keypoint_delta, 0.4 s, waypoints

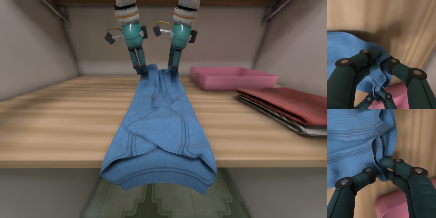R 35 68 441, -14 92 37, 5 -37 93, 0, tips 0 -6 143, 12 7 145, -12 8 145. L -75 67 439, 13 92 37, -6 -37 93, 0, tips 0 5 143, 12 -7 145, -12 -9 146. Base. Head 2 28. Camera 951, 0 47 88, 100 0 0

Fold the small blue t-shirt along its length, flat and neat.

R500499500499501500499500500t500507497i500493497m500493497 L500500499t500492496i500506498m500508497 B437495500 E500500
